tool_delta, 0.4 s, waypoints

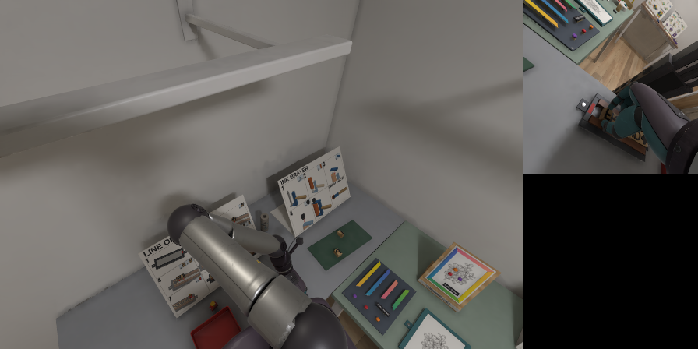R 128 937 337, -2 100 1, 63 2 -77, 13, tips 15 28 124, 15 65 125, 6 45 63, -10 42 56, -22 42 51. Base. Camera 975, 0 69 73, 100 0 0

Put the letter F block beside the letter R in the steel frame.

R500500500500500500508t500494500i500506500m500500500r500500500l500500500 B500500500
